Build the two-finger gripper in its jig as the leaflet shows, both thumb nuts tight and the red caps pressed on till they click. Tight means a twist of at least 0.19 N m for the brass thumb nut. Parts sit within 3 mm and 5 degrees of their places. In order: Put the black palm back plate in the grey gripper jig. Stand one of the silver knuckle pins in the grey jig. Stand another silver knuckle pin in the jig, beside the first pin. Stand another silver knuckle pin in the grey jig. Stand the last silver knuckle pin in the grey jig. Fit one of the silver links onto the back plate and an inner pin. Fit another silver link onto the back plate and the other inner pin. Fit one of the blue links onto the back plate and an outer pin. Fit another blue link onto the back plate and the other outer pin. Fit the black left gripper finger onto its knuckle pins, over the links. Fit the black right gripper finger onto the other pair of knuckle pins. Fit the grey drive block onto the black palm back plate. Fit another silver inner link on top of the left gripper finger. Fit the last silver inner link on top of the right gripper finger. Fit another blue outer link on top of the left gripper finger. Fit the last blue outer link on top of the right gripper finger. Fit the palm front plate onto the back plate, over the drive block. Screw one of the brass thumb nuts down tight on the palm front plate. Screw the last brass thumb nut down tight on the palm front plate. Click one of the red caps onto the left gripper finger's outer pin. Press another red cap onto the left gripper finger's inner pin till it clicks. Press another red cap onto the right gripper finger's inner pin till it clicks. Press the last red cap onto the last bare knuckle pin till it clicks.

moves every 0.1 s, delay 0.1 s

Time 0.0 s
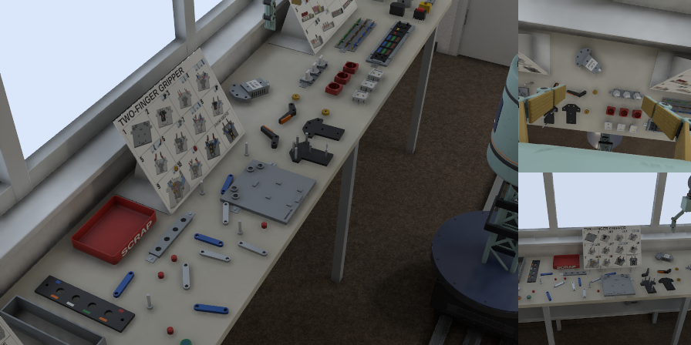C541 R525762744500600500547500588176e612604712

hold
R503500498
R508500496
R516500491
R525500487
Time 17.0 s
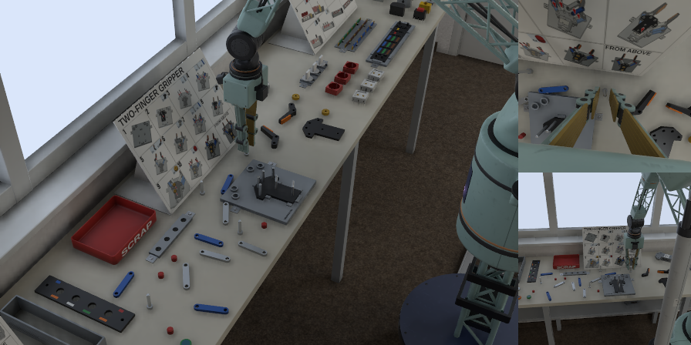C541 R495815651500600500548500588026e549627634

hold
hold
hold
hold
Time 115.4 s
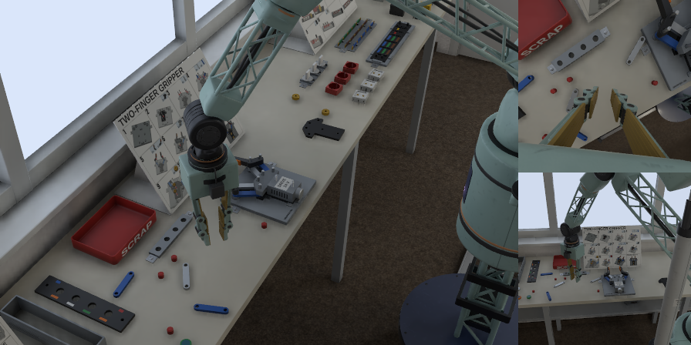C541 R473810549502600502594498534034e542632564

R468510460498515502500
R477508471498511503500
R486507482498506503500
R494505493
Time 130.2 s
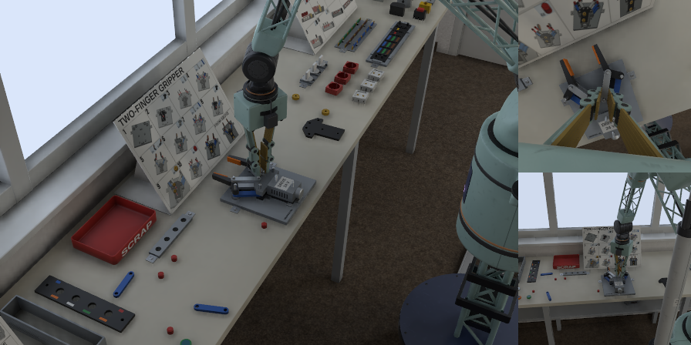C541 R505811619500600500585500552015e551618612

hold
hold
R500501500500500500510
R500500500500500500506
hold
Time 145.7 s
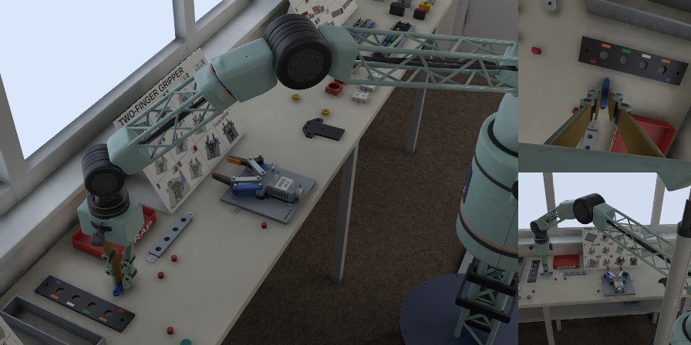C541 R421820526500600500408500539015e522681553

R521478524500494499500
R531486536500491499500
R540493546500488499500
R545493553500486498500
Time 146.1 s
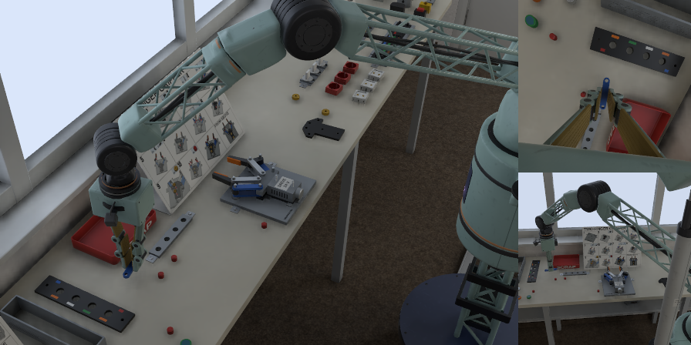C541 R428812534499600500405499531015e526664558

R547494555501485498500
R547494555501486497500
R547495555502486497500
R547495556502485497500
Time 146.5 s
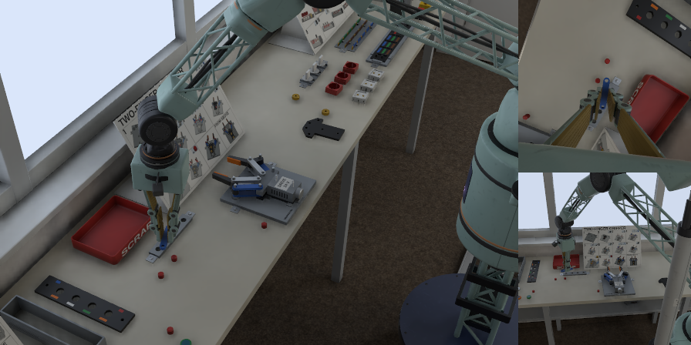C541 R447810556497600499401497511015e534643571

R547495556502485497500
R547494555501485497500
R547495555501486497500
R546495555502486497500
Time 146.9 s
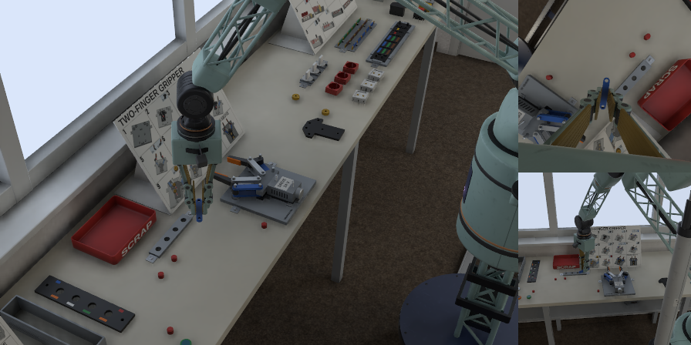C541 R467807578498600499401497490015e541629585

R546495555502486497500
R546495555502485498500
R547496556501485498500
R546496555501486498500
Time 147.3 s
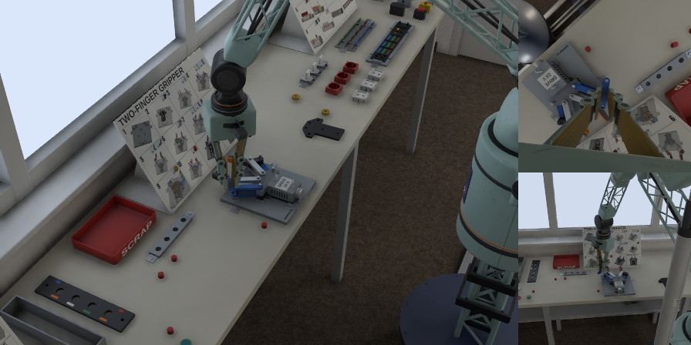C541 R487805600498600499405498470015e549619599

R543497551501487497500
R537498544502488497500
R527501533502491498500
R517504522502494498500
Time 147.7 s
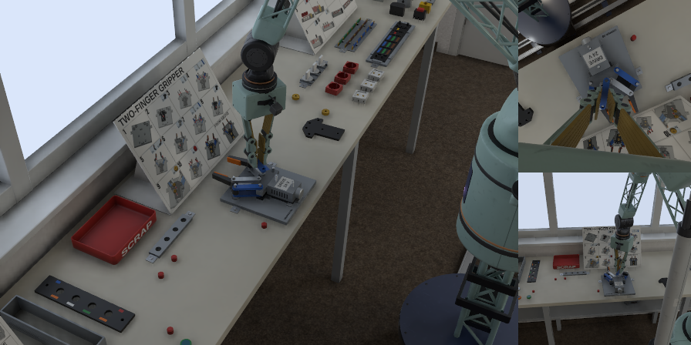C541 R505804621498600499412498452015e556613614

R508504511
hold
hold
R499500500
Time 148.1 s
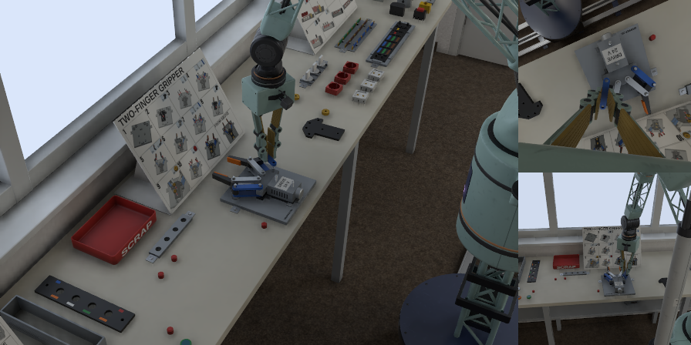C541 R510805627500600500415500447015e557612618

hold
hold
hold
R500502501
R499504501
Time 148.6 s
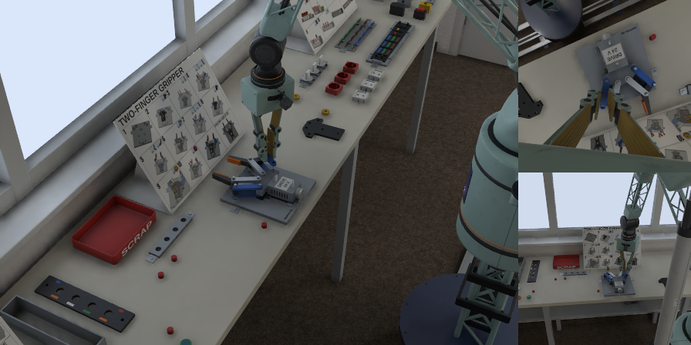C541 R510805627500600500415500447015e557613617

R499506501
R499506501
R500507500
R500508500
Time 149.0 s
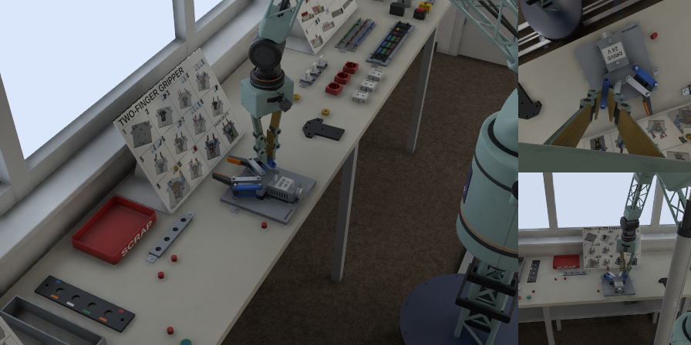C541 R509807627500600500415500447015e555614618

R501510500
R500511500
R500507500
hold
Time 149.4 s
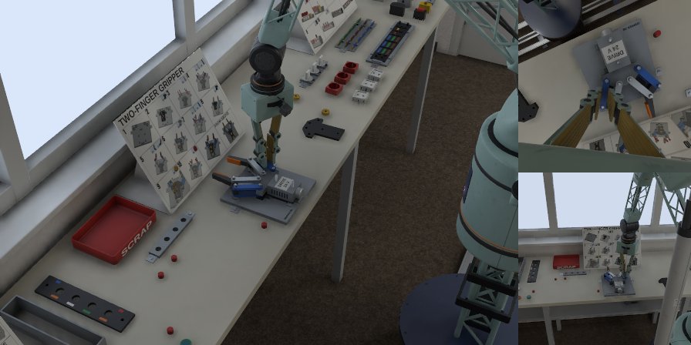C541 R509811627500600500415500447015e553617618

R500501500
R500501500
hold
hold
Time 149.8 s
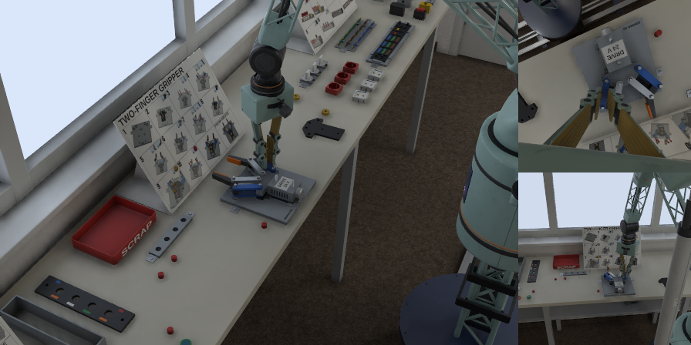C541 R509811627500600500415500447015e553617618

R500501500500500500510
R500501500500500500505
hold
hold
hold
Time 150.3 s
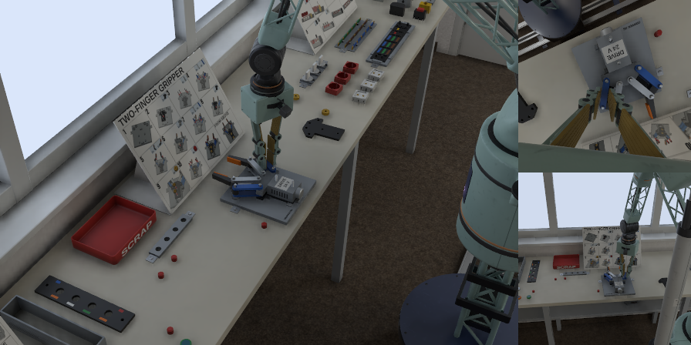C541 R510812627500600500415500447020e553618618

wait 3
R500496500
R500491500
R501484502500503500500
R504479505500507500500
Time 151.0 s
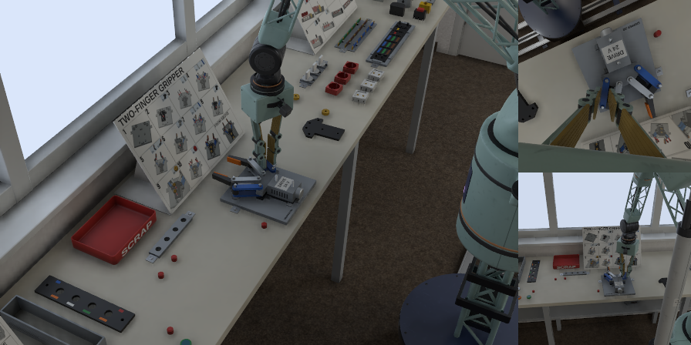C541 R510810627500600500415500447020e553616618

R510482512500515500500
R518492520500526500500
R524503527499537500540
R529507533499546500540
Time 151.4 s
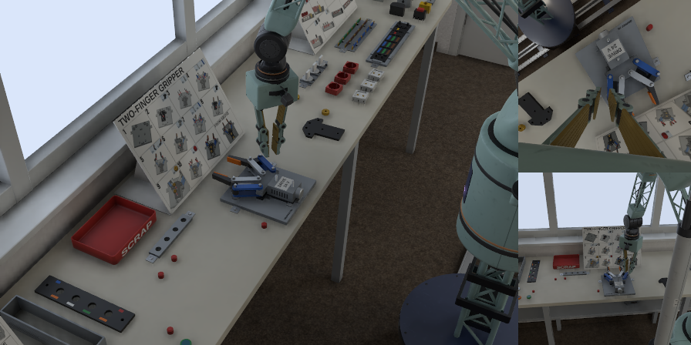C541 R513803632500600500406500467020e559611621

R532508536500550499540
R533508537500551499540
R533508537501551499540
R533508538501551499500
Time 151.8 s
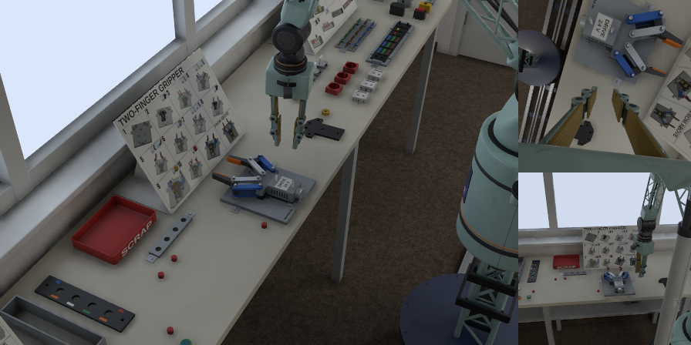C541 R526807646499600499406500534048e563611633

R532508537501550499500
R532508537500550499500
R533508536500550498500
R533508537501551498500
